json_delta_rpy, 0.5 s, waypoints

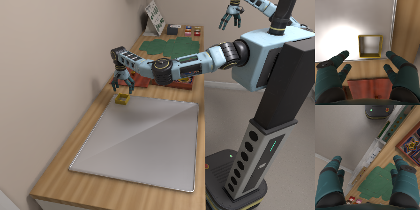R 540 -179 1161, 0 0 -100, 0 100 0, 112, tips 19 -66 131, 19 66 131, -19 66 131, -19 -66 131. L 425 625 932, 0 0 -100, 62 78 0, 81, tips 18 49 131, 19 -48 131, -19 -48 131, -19 49 132. Base. Camera -546 816 1589, 72 -30 -63, -39 -92 0

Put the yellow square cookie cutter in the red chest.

{"right": {"position": {"x": 0.1, "y": -0.2, "z": -0.1}}, "left": {"position": {"x": -8.5, "y": 17.9, "z": -23.1}, "rotation": {"roll": 0.4, "pitch": 0.1, "yaw": 0.1}, "thumb": {"thumb_x": 0.0, "thumb_y": 0.4, "thumb_z": 0.0}, "index": {"index_x": 0.0, "index_y": -0.4, "index_z": 0.0}, "middle": {"middle_x": 0.0, "middle_y": -0.4, "middle_z": 0.0}, "ring": {"ring_x": 0.0, "ring_y": 0.4, "ring_z": 0.0}}, "base": {"forward": 0.0, "left": 0.1, "turn_left": 0.0}}
